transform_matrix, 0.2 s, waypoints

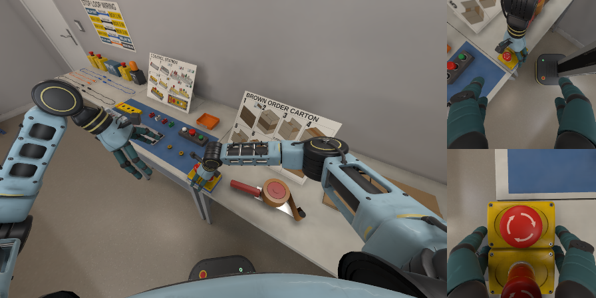R 477 44 884, 19 24 -95, 78 -63 0, 105, tips 19 -61 131, 19 60 132, -19 60 132, -19 -61 132. L 433 194 1123, 0 -43 -90, -100 0 0, 112, tips 19 66 131, 19 -66 131, -19 -66 131, -19 66 131. Base. Head -6 50. Camera 131 -7 1484, 64 -7 -77, -10 -99 0
right matrix: 0.595 0.780 0.192 0.477 0.744 -0.625 0.236 0.044 0.304 0.002 -0.953 0.884; gripper: 0.105; thumb: 0.019 -0.061 0.131; index: 0.019 0.060 0.132; middle: -0.019 0.060 0.132; ring: -0.019 -0.061 0.132
left matrix: 0.003 -1.000 0.000 0.433 -0.905 -0.003 -0.426 0.194 0.426 0.001 -0.905 1.123; gripper: 0.112; thumb: 0.019 0.066 0.131; index: 0.019 -0.066 0.131; middle: -0.019 -0.066 0.131; ring: -0.019 0.066 0.131
base: 0.000 0.000 0.000
head: -0.105 0.872

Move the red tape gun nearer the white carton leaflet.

right matrix: 0.594 0.782 0.190 0.477 0.745 -0.624 0.236 0.044 0.303 0.001 -0.953 0.919; gripper: 0.112; thumb: 0.019 -0.065 0.130; index: 0.019 0.064 0.131; middle: -0.019 0.065 0.131; ring: -0.019 -0.065 0.131
